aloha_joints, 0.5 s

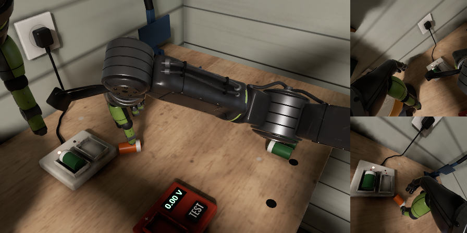R joints 66 18 -47 88 21 -114 62, 584 -161 945, -5 -6 -100, 87 -50 -1, 44, tips 15 17 124, 23 77 125, 6 76 125, -10 40 66, -22 39 60. L joints 109 15 -79 77 72 -92 60, 568 27 1128, 0 0 -100, -100 0 0, 96, tips 15 12 123, 21 -106 124, 4 -106 125, -13 -107 122, -28 -104 102. Torso joints 358. Camera 235 132 1337, 47 -62 -63, -81 -59 -3
[1.907, 0.270, -1.374, 1.346, 1.254, -1.610, 1.040, 1.00, 0.015, 0.012, 0.123, 0.021, -0.106, 0.124, 0.004, -0.106, 0.125, -0.013, -0.107, 0.122, -0.028, -0.104, 0.102, 1.149, 0.317, -0.828, 1.536, 0.366, -1.985, 1.089, 0.46, 0.015, 0.017, 0.124, 0.023, 0.077, 0.125, 0.006, 0.076, 0.125, -0.010, 0.040, 0.066, -0.022, 0.039, 0.060, 0.358]

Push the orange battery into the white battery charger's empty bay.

[1.907, 0.270, -1.373, 1.346, 1.255, -1.610, 1.040, 1.00, 0.015, 0.012, 0.123, 0.021, -0.106, 0.124, 0.004, -0.106, 0.125, -0.013, -0.107, 0.122, -0.028, -0.104, 0.102, 1.263, 0.327, -1.030, 1.442, 0.492, -2.018, 1.354, 0.46, 0.015, 0.017, 0.124, 0.023, 0.077, 0.125, 0.006, 0.077, 0.125, -0.010, 0.040, 0.066, -0.021, 0.039, 0.059, 0.357]
